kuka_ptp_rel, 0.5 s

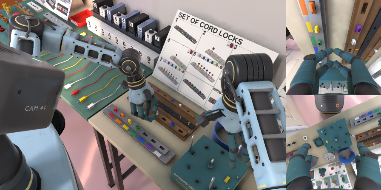R joints 89 1 -73 72 -96 106 161, 471 56 249, 0 0 -100, 0 100 0, 112, tips 19 -66 131, 19 66 131, -19 66 131, -19 -66 131. L joints 54 91 -74 119 -87 56 46, 389 325 71, 14 -31 -94, 93 38 1, 2, tips 18 8 131, 19 -10 132, -19 -7 130, -19 7 130. Torso joints 679. Base. Camera 158 -196 791, 26 63 -73, 92 -40 -2

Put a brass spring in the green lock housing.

R: PTP_REL {A1 0.00, A2 -0.04, A3 -0.01, A4 -0.08, A5 -0.01, A6 -0.01, A7 -0.05}
L: PTP_REL {A1 -1.25, A2 2.63, A3 -0.45, A4 4.17, A5 -1.49, A6 -1.89, A7 1.95}
L: GRIP(0.0)
